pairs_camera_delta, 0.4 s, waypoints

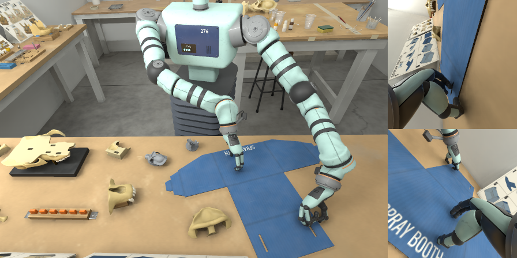R 153 118 812, 5 73 68, 23 65 -72, 53, tips 12 7 105, 18 73 105, 3 72 105. L 356 281 638, 20 98 8, 95 -21 23, 13, tips 14 -22 91, 14 -58 92, 5 -36 62. Base. Camera 655, -4 -74 -67

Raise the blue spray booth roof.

R: position x=+0 y=+9 z=+7 rotation rx=+0.0 ry=+0.0 rz=+0.2 grip=+3 thumb thumb_x=+0 thumb_y=-2 thumb_z=+0 index index_x=+0 index_y=+1 index_z=+0 middle middle_x=+0 middle_y=+1 middle_z=+0 | L: position x=+0 y=+4 z=+0 rotation rx=+0.1 ry=-0.1 rz=+0.0 grip=-13 thumb thumb_x=+1 thumb_y=-6 thumb_z=-3 index index_x=+2 index_y=+13 index_z=-5 middle middle_x=+0 middle_y=+0 middle_z=-5 | base forward=+0 left=+0 turn_left=+0.0
